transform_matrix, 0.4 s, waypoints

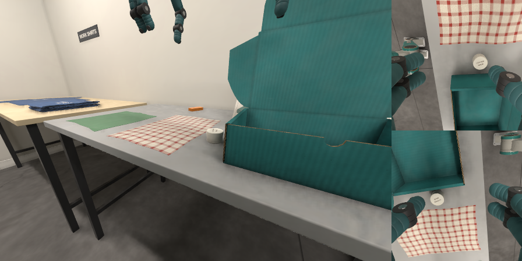R 412 92 271, 1 0 -100, -100 1 -1, 70, tips 0 -44 145, 12 43 146, -12 43 146. L 407 306 267, -1 0 -100, 100 0 -1, 70, tips 0 44 146, 12 -43 147, -12 -43 147. Base. Head 35 19. Camera 172 54 152, 77 55 -32, 58 -82 0
right matrix: -0.006 -1.000 0.010 0.412 -1.000 0.006 0.000 0.092 0.000 -0.010 -1.000 0.271; gripper: 0.070; thumb: 0.000 -0.044 0.145; index: 0.012 0.043 0.146; middle: -0.012 0.043 0.146
left matrix: 0.000 1.000 -0.005 0.407 1.000 0.000 -0.001 0.306 -0.001 -0.005 -1.000 0.267; gripper: 0.070; thumb: 0.000 0.044 0.146; index: 0.012 -0.043 0.147; middle: -0.012 -0.043 0.147
base: 0.000 0.000 0.000
head: 0.615 0.331

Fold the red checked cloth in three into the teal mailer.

right matrix: -0.006 -1.000 0.009 0.412 -1.000 0.006 0.001 0.092 -0.001 -0.009 -1.000 0.271
left matrix: 0.000 1.000 -0.006 0.407 1.000 0.000 0.000 0.306 0.000 -0.006 -1.000 0.267; thumb: 0.000 0.045 0.146; index: 0.012 -0.043 0.146; middle: -0.012 -0.043 0.146
base: 0.024 0.064 0.043
